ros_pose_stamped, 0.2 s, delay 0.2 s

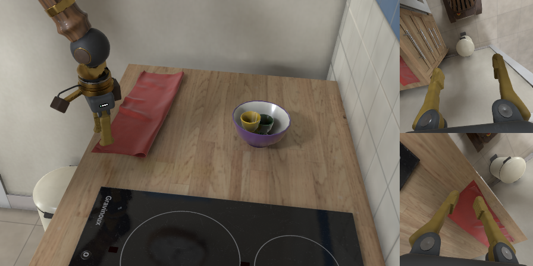R 254 -426 57, 3 1 -100, 84 55 3, 32. L 428 -40 248, 0 1 -100, 0 100 1, 100. Camera -428 -702 640, 77 7 -63, 11 -99 3
right_pose: {position: {x: 0.2542, y: -0.4264, z: 0.0569}, orientation: {x: 0.476, y: 0.879, z: 0.011, w: 0.009}}
right_gripper: {position: 0.0319}
left_pose: {position: {x: 0.4281, y: -0.0399, z: 0.2477}, orientation: {x: 0.000, y: -1.000, z: -0.003, w: 0.000}}
left_gripper: {position: 0.1000}

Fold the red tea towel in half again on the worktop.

right_pose: {position: {x: 0.2547, y: -0.4385, z: 0.0554}, orientation: {x: 0.700, y: 0.714, z: 0.010, w: 0.011}}
left_pose: {position: {x: 0.4281, y: -0.0401, z: 0.2476}, orientation: {x: 0.000, y: -1.000, z: -0.002, w: 0.000}}
